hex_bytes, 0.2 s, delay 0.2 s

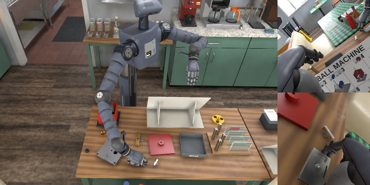R -2 1191 722, 0 100 0, 100 0 -10, 81, tips 15 0 125, 24 96 126, 7 96 125, -10 40 66, -21 39 59. L 348 882 1163, -8 96 -25, 10 26 96, 96, tips 15 12 123, 21 -106 124, 4 -106 125, -13 -107 122, -28 -104 102. Base. Camera 2000, 1 65 76, 100 -1 0

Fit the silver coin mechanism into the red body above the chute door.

7F47FA80D8008008003067FD82A8018017C27FF8017C7800800800800800800800800800800800800800000800800800800800800800800800800800800800800800800800800
